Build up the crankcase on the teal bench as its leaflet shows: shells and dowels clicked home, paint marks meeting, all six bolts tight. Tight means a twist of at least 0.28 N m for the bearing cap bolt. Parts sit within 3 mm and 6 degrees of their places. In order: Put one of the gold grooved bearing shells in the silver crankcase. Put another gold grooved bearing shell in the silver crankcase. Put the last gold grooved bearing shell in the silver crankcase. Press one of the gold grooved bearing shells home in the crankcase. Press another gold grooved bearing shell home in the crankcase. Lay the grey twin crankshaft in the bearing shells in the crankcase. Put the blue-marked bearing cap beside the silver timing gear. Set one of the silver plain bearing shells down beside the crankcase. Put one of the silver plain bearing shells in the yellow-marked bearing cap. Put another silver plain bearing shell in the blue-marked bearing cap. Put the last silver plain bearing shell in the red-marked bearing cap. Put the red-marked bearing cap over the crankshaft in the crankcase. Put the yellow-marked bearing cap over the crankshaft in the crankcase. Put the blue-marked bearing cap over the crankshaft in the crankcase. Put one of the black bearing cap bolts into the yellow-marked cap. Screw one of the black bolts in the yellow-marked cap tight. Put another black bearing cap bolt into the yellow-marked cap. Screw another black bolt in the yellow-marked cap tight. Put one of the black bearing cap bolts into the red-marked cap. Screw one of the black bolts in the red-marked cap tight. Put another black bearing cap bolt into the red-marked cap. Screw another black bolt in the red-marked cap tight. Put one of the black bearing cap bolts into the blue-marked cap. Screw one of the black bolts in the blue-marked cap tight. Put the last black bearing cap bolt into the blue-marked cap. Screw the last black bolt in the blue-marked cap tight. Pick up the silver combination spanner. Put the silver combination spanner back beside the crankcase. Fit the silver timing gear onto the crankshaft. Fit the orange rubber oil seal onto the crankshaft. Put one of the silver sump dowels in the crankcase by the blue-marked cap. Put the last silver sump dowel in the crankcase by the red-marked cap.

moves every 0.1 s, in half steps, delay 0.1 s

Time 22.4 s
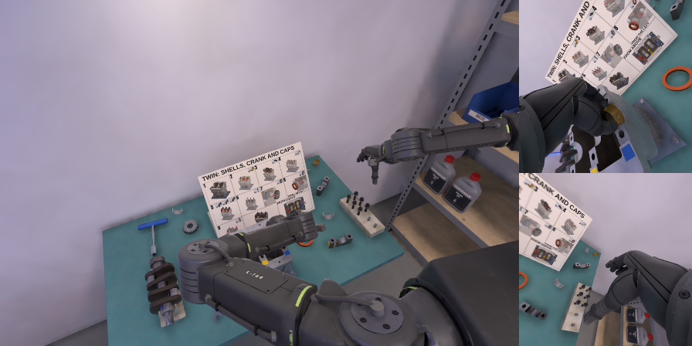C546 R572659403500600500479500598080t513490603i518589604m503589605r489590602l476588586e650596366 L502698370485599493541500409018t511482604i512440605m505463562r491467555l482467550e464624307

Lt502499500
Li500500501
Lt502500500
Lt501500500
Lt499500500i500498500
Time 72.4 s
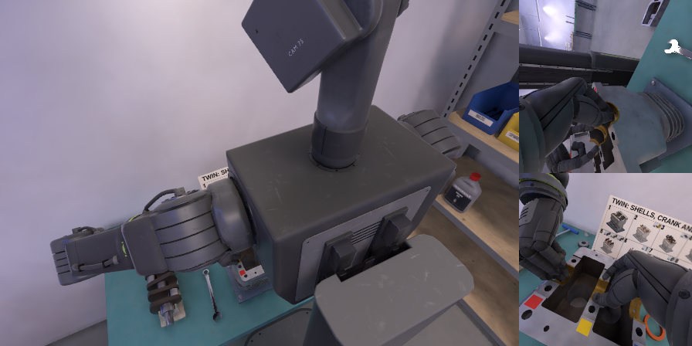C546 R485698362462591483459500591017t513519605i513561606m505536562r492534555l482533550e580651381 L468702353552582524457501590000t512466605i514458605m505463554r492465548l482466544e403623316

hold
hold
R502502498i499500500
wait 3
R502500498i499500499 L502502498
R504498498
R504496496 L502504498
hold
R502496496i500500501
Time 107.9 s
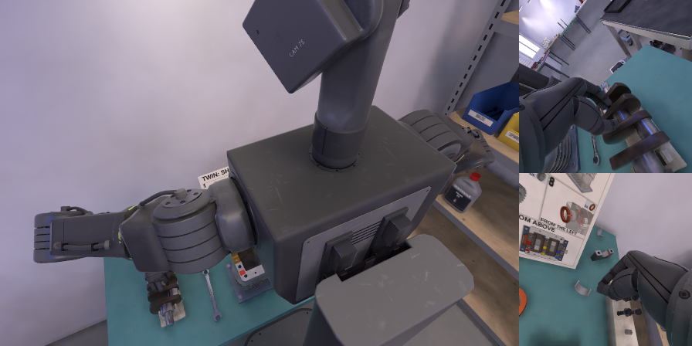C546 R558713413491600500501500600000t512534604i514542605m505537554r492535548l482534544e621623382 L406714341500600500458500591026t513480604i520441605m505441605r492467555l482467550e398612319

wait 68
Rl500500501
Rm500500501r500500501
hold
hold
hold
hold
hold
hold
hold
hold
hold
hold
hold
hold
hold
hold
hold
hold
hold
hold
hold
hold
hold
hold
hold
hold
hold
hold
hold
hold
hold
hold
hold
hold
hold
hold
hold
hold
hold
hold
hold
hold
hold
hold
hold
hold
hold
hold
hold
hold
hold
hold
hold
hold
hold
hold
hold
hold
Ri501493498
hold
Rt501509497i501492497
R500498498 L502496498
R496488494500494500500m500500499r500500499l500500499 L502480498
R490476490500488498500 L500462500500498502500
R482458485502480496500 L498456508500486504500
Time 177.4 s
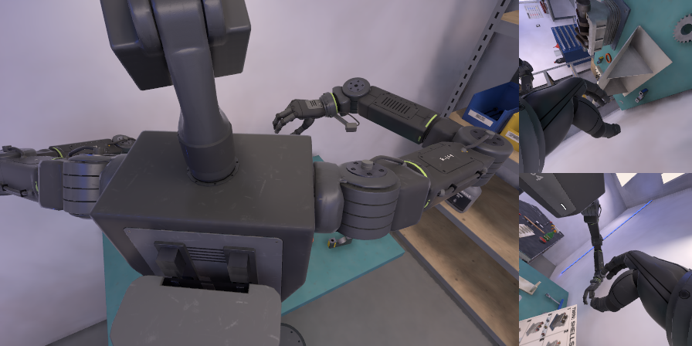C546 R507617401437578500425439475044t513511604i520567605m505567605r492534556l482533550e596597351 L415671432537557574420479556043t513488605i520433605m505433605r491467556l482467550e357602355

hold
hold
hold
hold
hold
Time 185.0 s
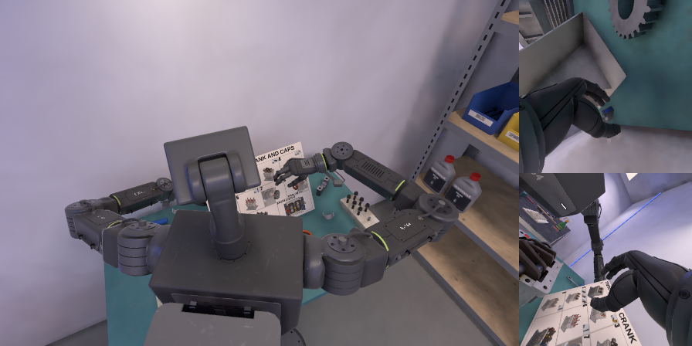C546 R507669402437578500425439475044t513511604i520567605m505567605r492534556l482533550e596650351 L429728439537557574420479556043t513488605i520433605m505433605r491467556l482467550e364661364

L512502504
L512502504
L512502504
L514500506
L514500506
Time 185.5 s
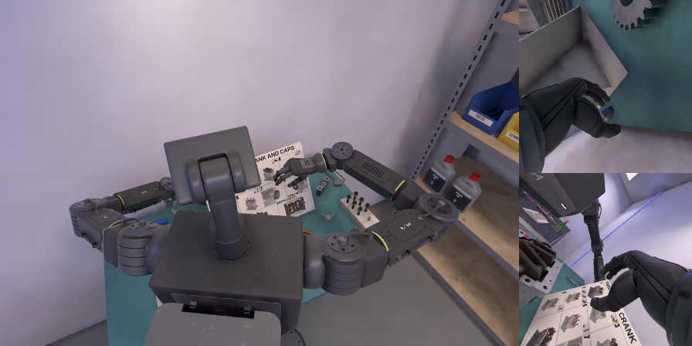C546 R507669402437578500425439475044t513511604i520567605m505567605r492534556l482533550e596650351 L432729441537557574420479556043t513488605i520433605m505433605r491467556l482467550e366662366

L512500506
L512502506
L512502506
L514502506
L514500504
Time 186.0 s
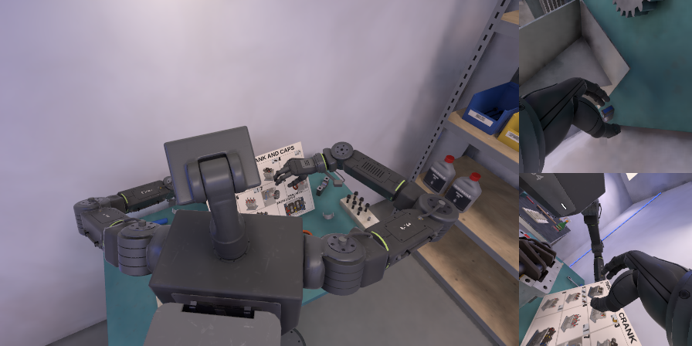C546 R507669402437578500425439475044t513511604i520567605m505567605r492534556l482533550e596650351 L434730442537557574420479556043t513488605i520433605m505433605r491467556l482467550e367663368

L512500504
L512500504
L512500506
L514500506
L514500506
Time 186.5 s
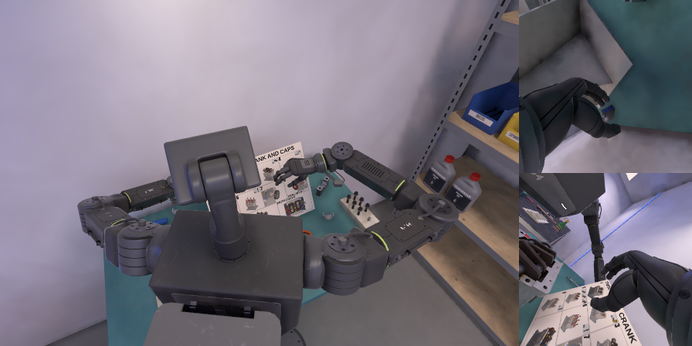C546 R507669402437578500425439475044t513511604i520567605m505567605r492534556l482533550e596650351 L437730443537557574420479556043t513488605i520433605m505433605r491467556l482467550e369664370

L514500506
L514500506
L514500506
L512500506
L512500506
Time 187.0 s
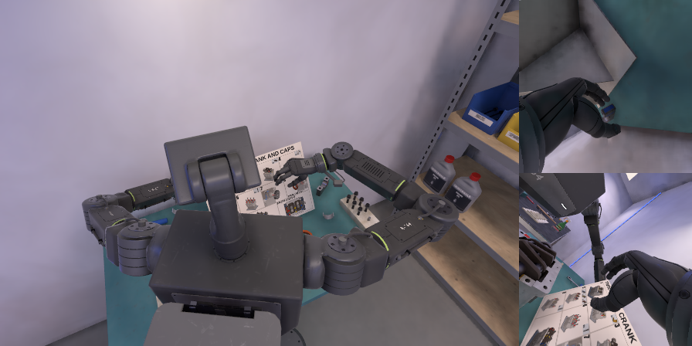C546 R508669402437578500425439475044t513511604i520567605m505567605r492534556l482533550e596650351 L440730445537557574420479556043t513488605i520433605m505433605r491467556l482467550e371664372

L512500504
L514500504
L514500504
L514500504
L512500504
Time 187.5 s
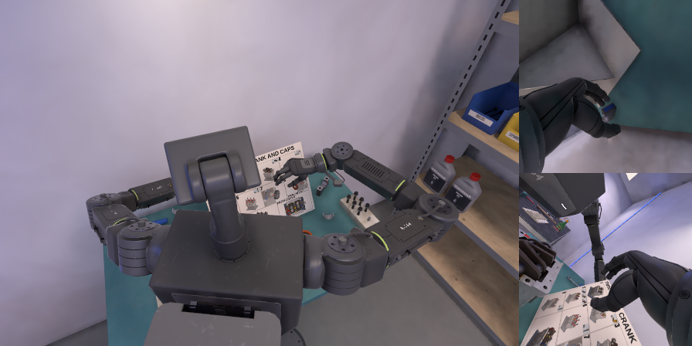C546 R508669402437578500425439475044t513511604i520567605m505567605r492534556l482533550e596650351 L442731447537557574420479556043t513488605i520433605m505433605r491467556l482467550e373665373

L514500506
L514500506
L514500506
L512500504
L512500504
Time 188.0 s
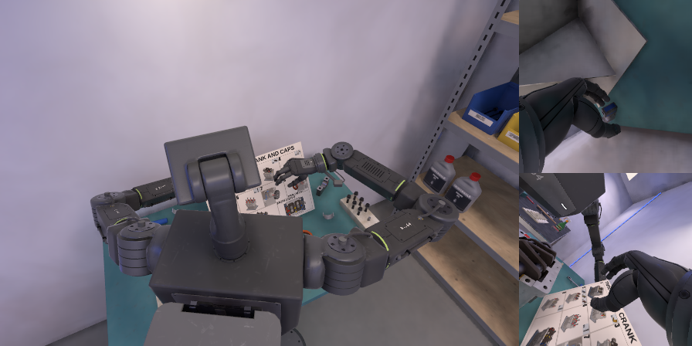C546 R508669402437578500425439475044t513511604i520567605m505567605r492534556l482533550e596650351 L445731448537557574420479556043t513488605i520433605m505433605r491467556l482467550e375666375

L514500504
L514500506
L514498506
L512498506
L514498504
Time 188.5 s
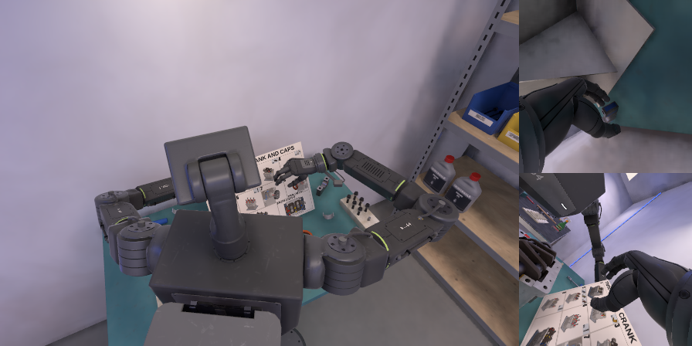C546 R508669402437578500425439475044t513511604i520567605m505567605r492534556l482533550e596650351 L448731449537557574420479556043t513488605i520433605m505433605r491467556l482467550e377666377

L514500504
L514500504
L512500504
L514498504
L514498504
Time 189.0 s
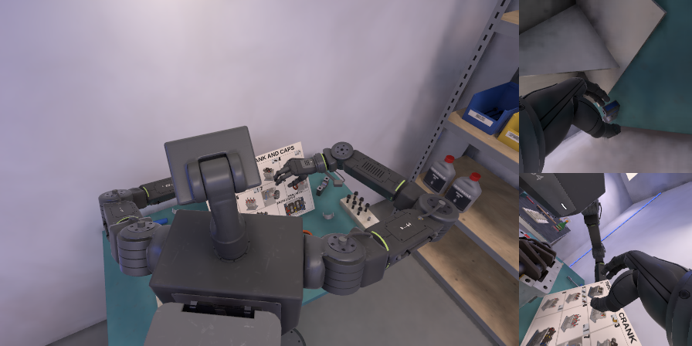C546 R508669402437578500425439475044t513511604i520567605m505567605r492534556l482533550e596650351 L451732451537557574420479556043t513488605i520433605m505433605r491467556l482467550e379667378

L514500504
L512500502
hold
hold
hold
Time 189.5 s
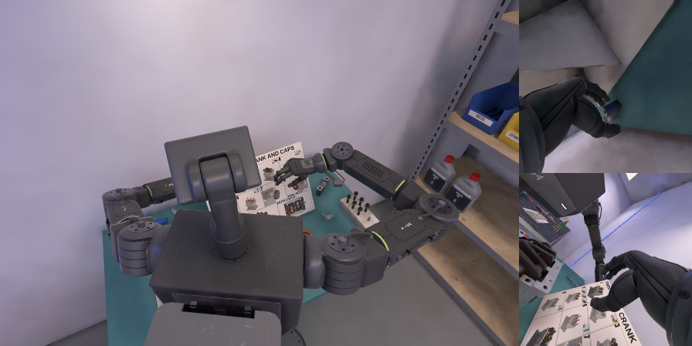C546 R508669402437577500425439475044t513511604i520567605m505567605r492534556l482533550e596650351 L454732452537557574420479556043t513488605i520433605m505433605r491467556l482467550e381667380

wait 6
L502498500
L506498500
L510500502
L514500502
L514500502500502498500
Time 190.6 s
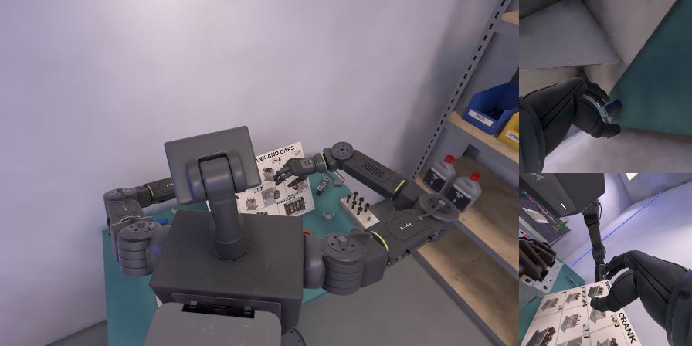C546 R508669402437578500425439475044t513511604i520567605m505567605r492534556l482533550e596650351 L455732452537557574420479556043t513488605i520433605m505433605r491467556l482467550e381667380

L514500502
L514500500
L514500500
L514500500
L514500502
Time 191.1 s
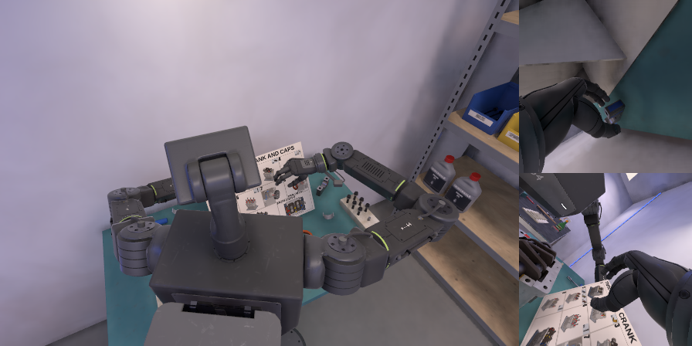C546 R508669402437578500425439475044t513511604i520567605m505567605r492534556l482533550e596650351 L458732452538556573420480557043t513488605i520433605m505433605r491467556l482467550e384668381

L514502502
L514502502
L514502502502500500500
L514504502
L512504502
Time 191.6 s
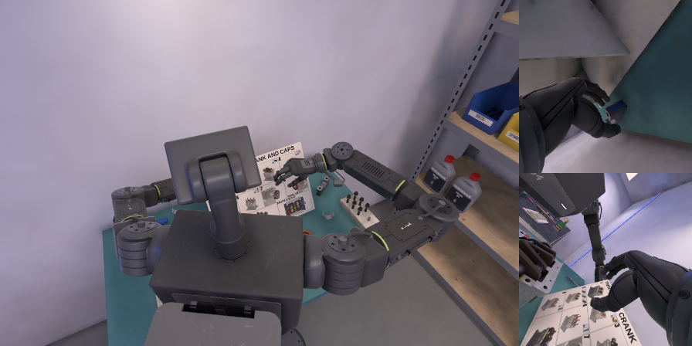C546 R508669402437577500425439475044t513511604i520567605m505567605r492534556l482533550e596650351 L461733453538556573421479557043t513488605i520433605m505433605r491467556l482467550e386669383

L512506502
L512506502
L512506502
L510506504
L510506504
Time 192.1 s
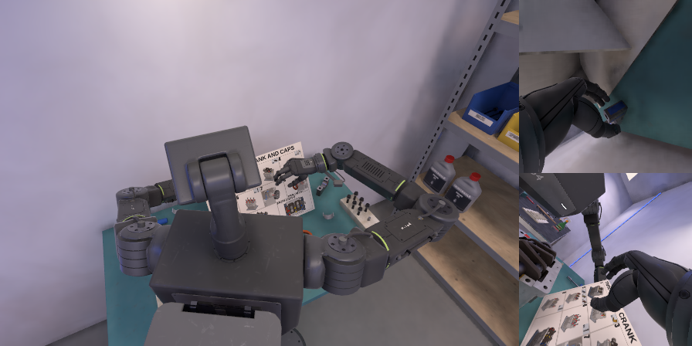C546 R508669402437578500425439475044t513511604i520567605m505567605r492534556l482533550e596650351 L463734454538556574421479557043t513488605i520433605m505433605r491467556l482467550e388670384

L510506504
L510506504
L510508504
L510508504
L510508506
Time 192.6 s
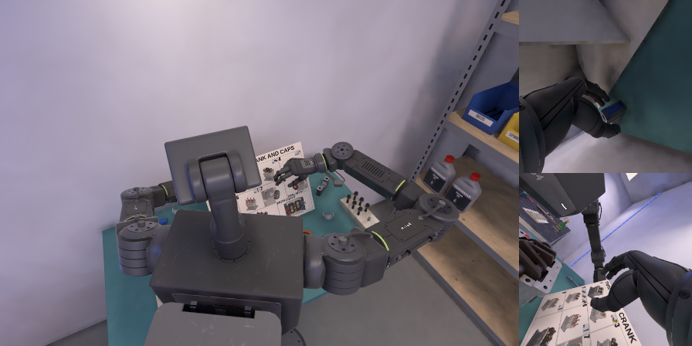C546 R508669402437577500425439475044t513511604i520567605m505567605r492534556l482533550e596650351 L466736455538556574420479557043t513488605i520433605m505433605r491467556l482467550e391671384

L508506504
L508506504
hold
hold
hold
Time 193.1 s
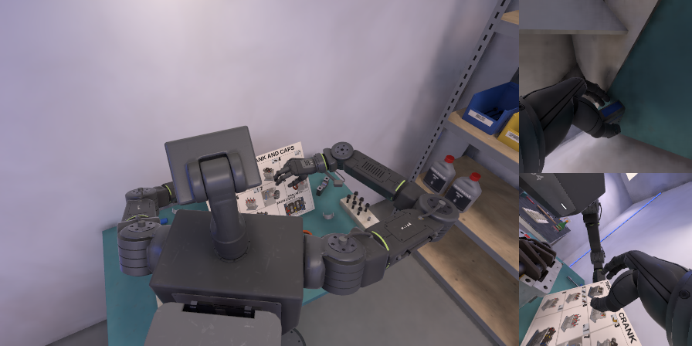C546 R508669402437577500425439475044t513511604i520567605m505567605r492534556l482533550e596650351 L467738456538556574421479557043t513488605i520433605m505433605r491467556l482467550e394673385

hold
Lt500495500i500505500m500505500
hold
Lt500495500i500505500m500505500
Lt500495500i500505500m500505500
Lt500495500i500505500m500504500
Lt500496500i500505500m500504500
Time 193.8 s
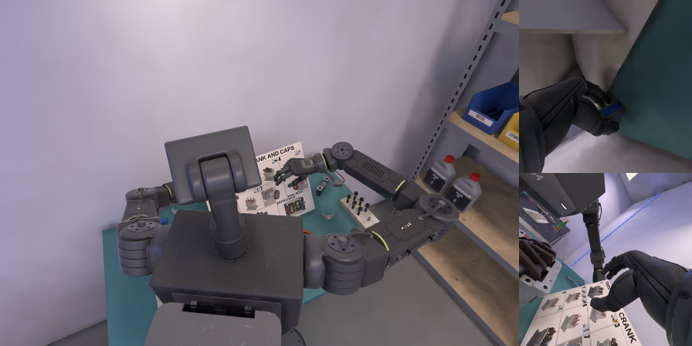C546 R508669402437577500425439475044t513511604i520567605m505567605r492534556l482533550e596650351 L467738456538556574420479557031t513483605i520439605m505439605r491467556l482467550e394673385

Lt500495500i500505500m500504500
Lt499500500i500505500m500504500
Li500505500m500505500
L500498498i500505500m500505500
Li500505500m500505500
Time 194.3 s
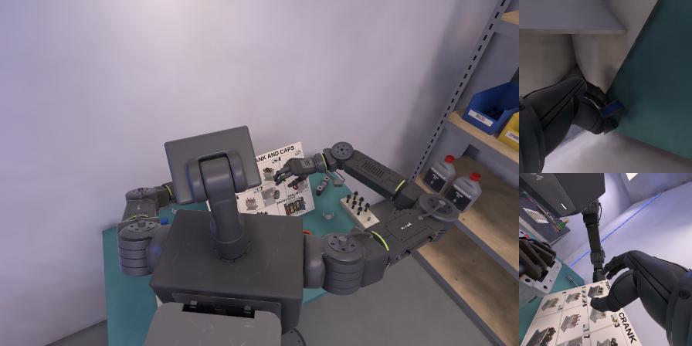C546 R508669402437577500425439475044t513511604i520567605m505567605r492534556l482533550e596650351 L467738456538556574420479557022t513480605i520447605m505446605r491467556l482467550e394673385

Li500500499m500505500
Li500499499m500505500
Lt501492498i499504499m500502499
Lt502478493i498511497m499508495r500499498l500500498
Lt504466487i497517494m499514492r501500497
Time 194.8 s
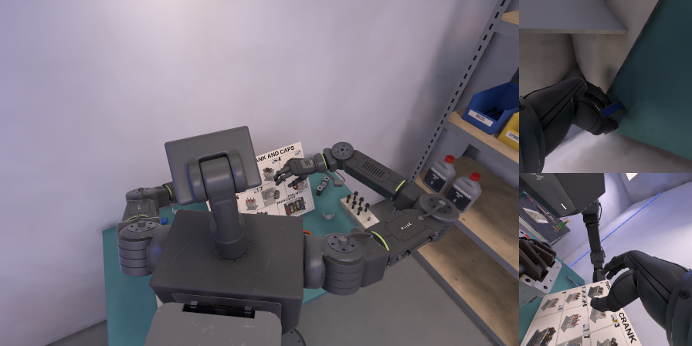C546 R508669402437577500425439475044t513511604i520567605m505567605r492534556l482533550e596650351 L468738456538556574421479557019t512481605i520448605m505450606r491467556l482467550e394673385

Lt504464484i497519492m499516491l501500498
Lm499516491r500500498l501500498
Li499520492m499517491r500500498
Li500521491r500500498l500500498
Lt503467484r500500498l500500498
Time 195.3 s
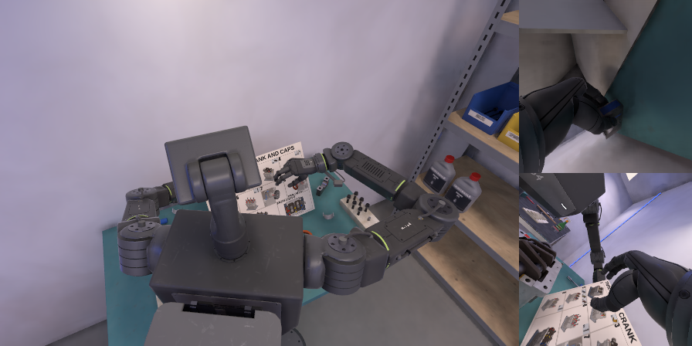C546 R508669402437577500425439475044t513511604i520567605m505567605r492534556l482533550e596650351 L467738457538556574421479557014t513477604i515449605m503451605r492466552l483467547e394673385

L498498498
L496500498t501466484r500500498l500500498
hold
hold
Li495519491m500516491r500499498l500499499
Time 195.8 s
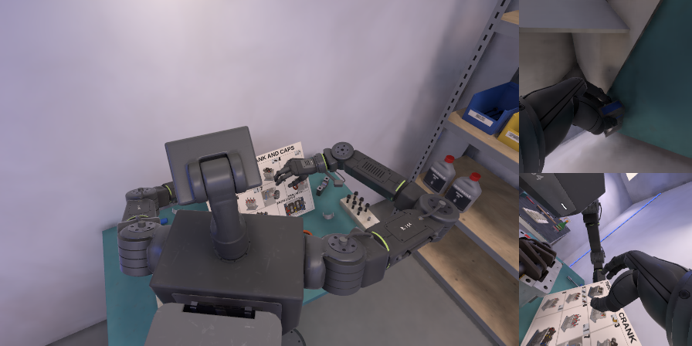C546 R508669401437577500425439475044t513511604i520567605m505567605r492534556l482533550e596650351 L468737456538556574420479557014t513477604i522450606m504451605r492466550l482467545e394673385

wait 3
Lt504466484r499499499l500499499
hold
hold
L498496498
L498494498
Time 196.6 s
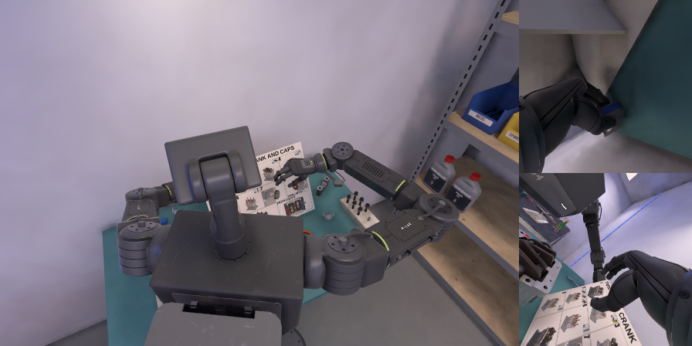C546 R508669401437577500425439475044t513511604i520567605m505567605r492534556l482533550e596650351 L467737456538556574421479557014t511477604i518450605m505451605r491465547l482465543e394673385

L496488498
L494484496
L494484494
L494486494
L494486496
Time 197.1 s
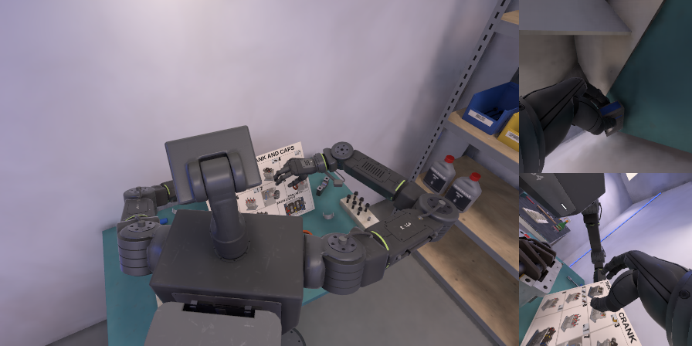C546 R508669402437577500425439475044t513511604i520567605m505567605r492534556l482533550e596650351 L467736456538556574420479557014t511477604i518450605m505451605r491465547l482465543e393672385

hold
hold
hold
hold
hold
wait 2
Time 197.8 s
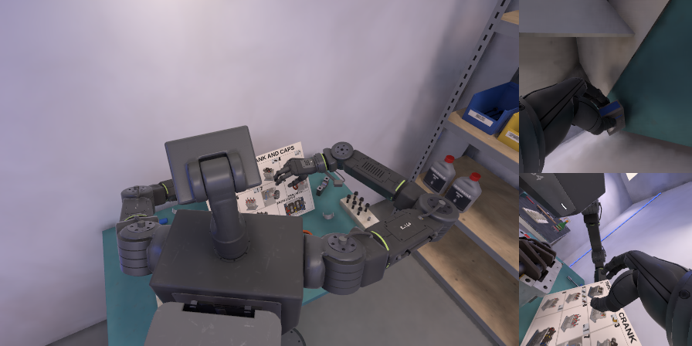C546 R508669402437577500425439475044t513511604i520567605m505567605r492534556l482533550e596650351 L466735456538556574421479557014t511477604i518450605m506451605r491465547l482465543e392671385

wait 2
L492496494
L482494491
L468494487
L458494485i498520490r500499500
L451494483
L447494482
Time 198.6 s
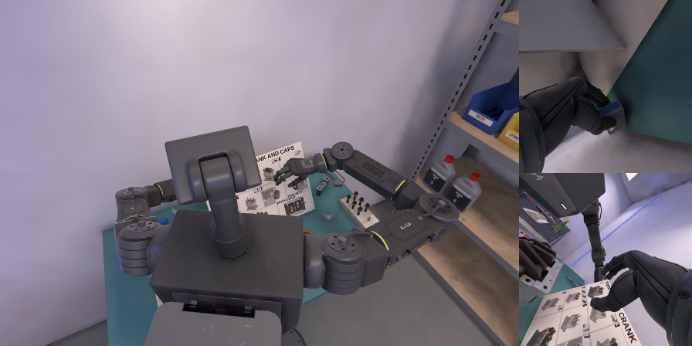C546 R508669402437577500425439475044t513511604i520567605m505567605r492534556l482533550e596650351 L462734455538556574420479557014t511477604i519451605m506451605r491465547l482465543e388670383

L449496481i496518491
L449496479
L449498479
L449498477t506465484i493515493
L451498475
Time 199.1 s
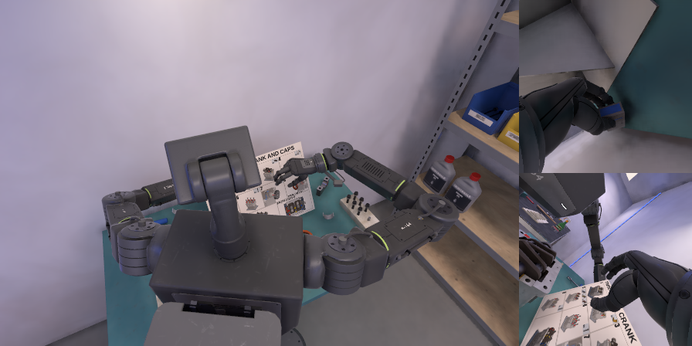C546 R508669402437577500425439475044t513511604i520567605m505567605r492534556l482533550e596650351 L450734451538556574420479557013t509477604i524453604m506450605r491464547l482465543e380669378

L451498475t508466484i494516492m498518490
L451496475i498519491
L451498475
L453496475
L453498475m499515491
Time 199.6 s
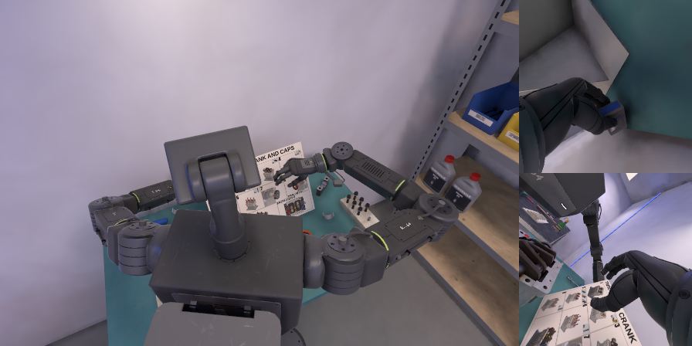C546 R508669402437577500425439475044t513511604i520567605m505567605r492534556l482533550e596650351 L440734446538556574420479557014t513478604i519451605m505452605r491464547l482465543e373668372

L451496475
L451496475
L451496475
L453496475
L455494473t502465484m501514493
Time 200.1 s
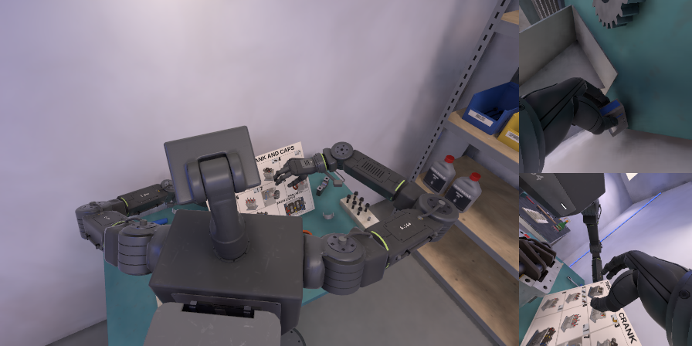C546 R507669402437577500425439475044t513511604i520567605m505567605r492534556l482533550e596650351 L430734441538556574420479557014t514478604i519451605m504452604r491464547l482465543e368666366

L453492473
L455486473
L457478475t501465484i498520490m504512493
L463470475
L467464475t500465484m503513493
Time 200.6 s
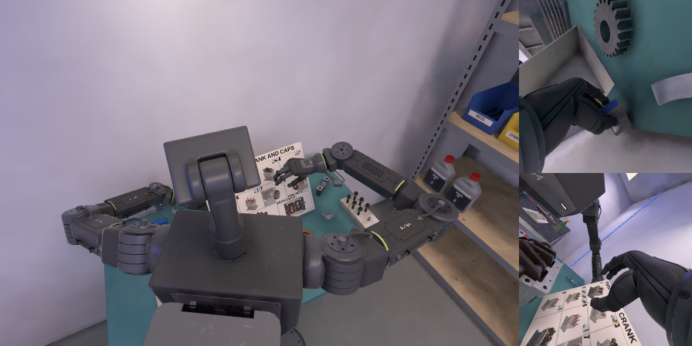C546 R507669402437578500425439475044t513511604i520567605m505567605r492534556l482533550e596650351 L421731436538556574420479557013t514478604i518451605m502452605r491464547l482465543e362663360

L471460475
L473458475
L477456477t499466484m502514492
L481454477
L485450476
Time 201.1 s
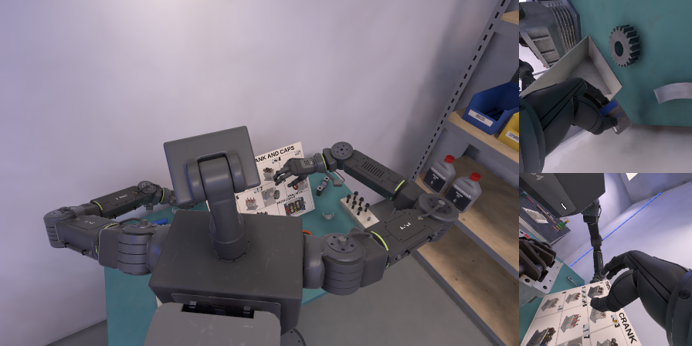C546 R507669402437578500425439475044t513511604i520567605m505567605r492534556l482533550e596650351 L415724432538556574420479557013t513478604i517451605m501452605r491464547l482465543e357656355

L491450478
L495454480
L497458482t499466485i499521490
L498466486
L500474490
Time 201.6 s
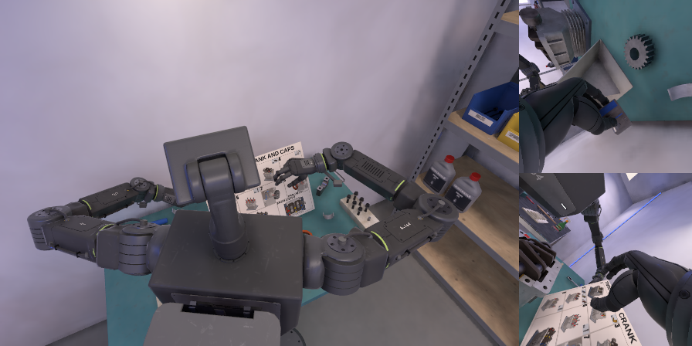C546 R507669402437578500425439475044t513511604i520567605m505567605r492534556l482533550e596650351 L413715428538556574420479557014t512478604i518451605m500452605r491464547l482465543e354650350

Lt499466484i498520490m504515491
hold
hold
Li497516492
Lt507466485
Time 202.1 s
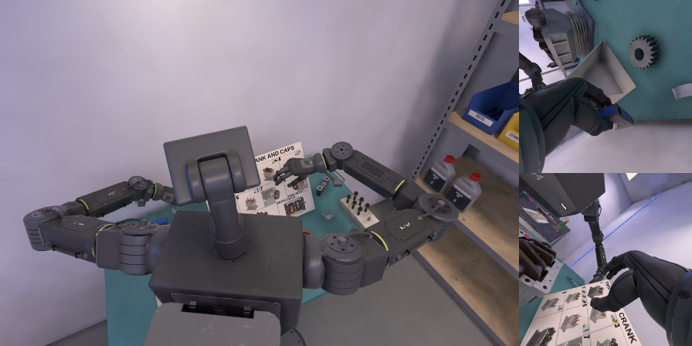C546 R507669402437578500425439475044t513511604i520567605m505567605r492534556l482533550e596650351 L413712427538556573420479557013t504477603i520455604m504450605r491464547l482465543e353648348

L500496496t510466486m500518490
Lt513467486i501516492
hold
hold
hold
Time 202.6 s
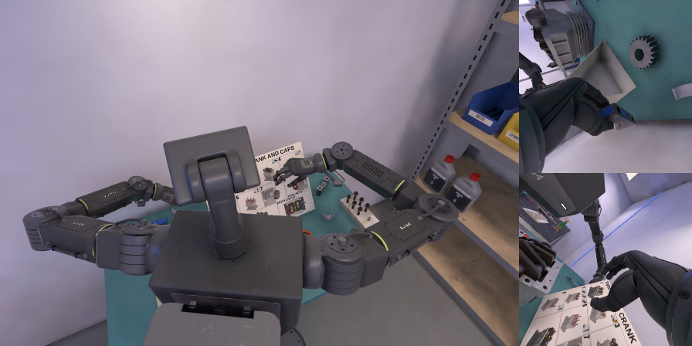C546 R507669402437578500425439475044t513511604i520567605m505567605r492534556l482533550e596650351 L413712427538556573420479557013t506478604i517454604m504451605r491464547l482465543e353648348

Lt509465485
L502498494498498500500
L506498484494498498500
L511498468490496496500
L519500449484496494500
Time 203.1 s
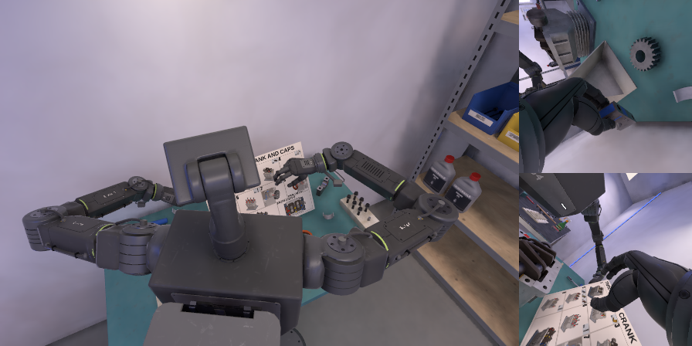C546 R507669402437578500425439475044t513511604i520567605m505567605r492534556l482533550e596650351 L413713426538557573420481557014t509479604i517453604m504451605r491464547l482465543e353648348

L522500437478496495500
L524502433474496495500
L522502431474496495500
L524502431474496495500
L522502431474496497500
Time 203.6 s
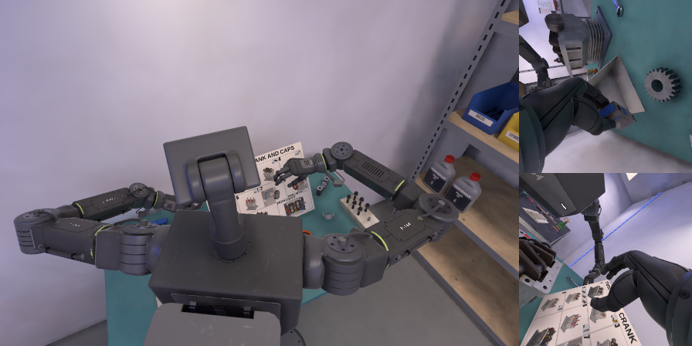C546 R507669402437578500425439475044t513511604i520567605m505567605r492534556l482533550e596650351 L418714413538567564417493556014t509479604i517453604m504452605r491464547l482465543e351645344

L524502431474498497500
L522504431474498499500
L524504431476500499500
L524504431476500499500t507464484
L522504429474500499500
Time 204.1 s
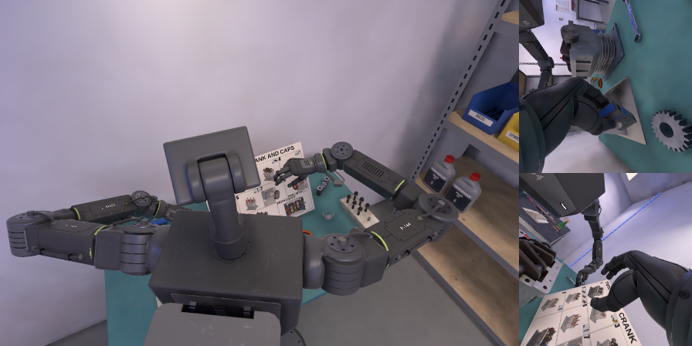C546 R507669402437578500425439475044t513511604i520567605m505567605r492534556l482533550e596650351 L422715399538577551416504555014t509479604i517453604m504452605r491464547l482465543e350642341

L520510437476500501500
L515522456484500500500
L507530474490500500500
L504530486
L502522494
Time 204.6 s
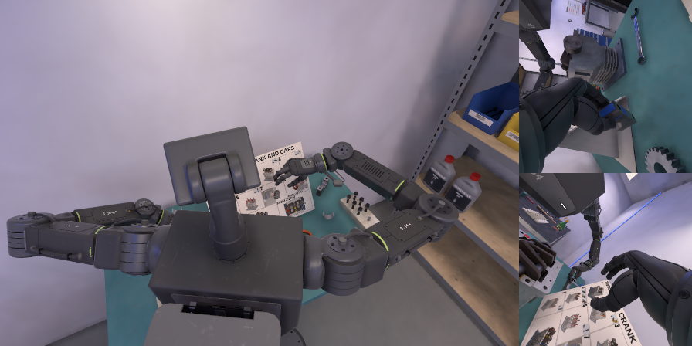C546 R507669402437578500425439475044t513511604i520567605m505567605r492534556l482533550e596650351 L426720389537583541416512553014t510479604i517453604m504452605r491464547l482465543e350643340

L500512496
hold
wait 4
L502498498
hold
hold
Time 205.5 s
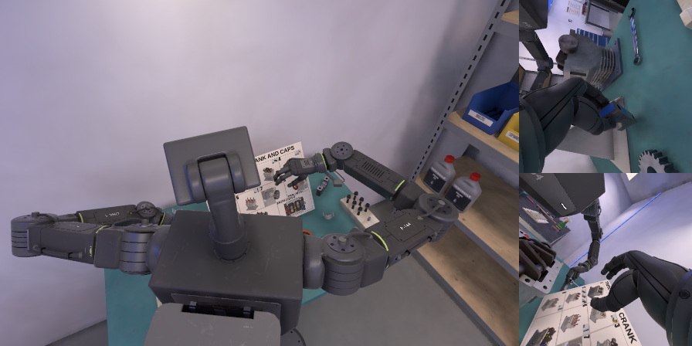C546 R507669402437578500425439475044t513511604i520567605m505567605r492534556l482533550e596650351 L426722389537584540416512553014t510479604i517453604m504452605r491464547l482465543e350644341

hold
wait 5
L502498498502504500500t507466486i499516493m501514492
L502500498504508502500t507470489i500514494m501512493
L502502496508512504500t506473490i498512495
L500504496510514506500t506475492i495508497
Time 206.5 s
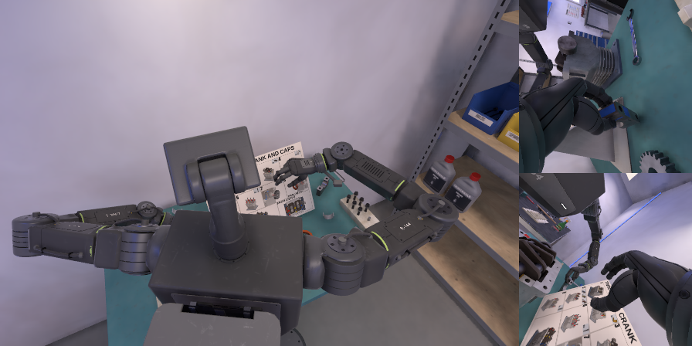C546 R507669402437578500425439475044t513511604i520567605m505567605r492534556l482533550e596650351 L426723389538583540418511556014t510479605i522454604m508451605r491464547l482465543e351645342

L500506496510518506500t506476492m497512493
L500506496510518506500t505477493m497511494
L502506496510520506500t503478493
L502508496512518506500m498510495
L500510494512518502500t502479494m499509496
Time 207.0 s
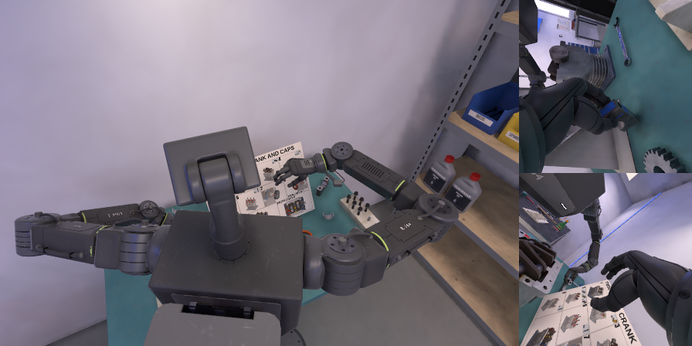C546 R507669401437578500425439475044t513511604i520567605m505567605r492534556l482533550e596650351 L426724388540582541425503566015t513479605i520452605m505452605r491464547l482465543e351646343

L496508492514516498500
L494510490514510492500m499508496
L492510490516506488500t502479494
L492510488516502486500
L490510488514500484500m500507497
